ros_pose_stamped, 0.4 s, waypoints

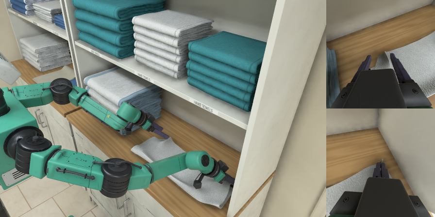R 640 -570 18, 63 -35 -69, -44 -90 5, 2. L 614 -192 63, 66 -27 -70, -36 -93 2, 57. Camera -37 -865 810, 58 60 -55, 72 -69 0
right_pose: {position: {x: 0.6396, y: -0.5696, z: 0.0179}, orientation: {x: 0.899, y: -0.197, z: 0.376, w: 0.110}}
right_gripper: {position: 0.0025}
left_pose: {position: {x: 0.6139, y: -0.1922, z: 0.0625}, orientation: {x: 0.908, y: -0.165, z: 0.377, w: 0.079}}
left_gripper: {position: 0.0571}

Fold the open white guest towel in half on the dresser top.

right_pose: {position: {x: 0.6402, y: -0.5691, z: 0.0153}, orientation: {x: 0.899, y: -0.198, z: 0.374, w: 0.110}}
right_gripper: {position: 0.0000}
left_pose: {position: {x: 0.6170, y: -0.2092, z: 0.0332}, orientation: {x: 0.900, y: -0.173, z: 0.391, w: 0.084}}
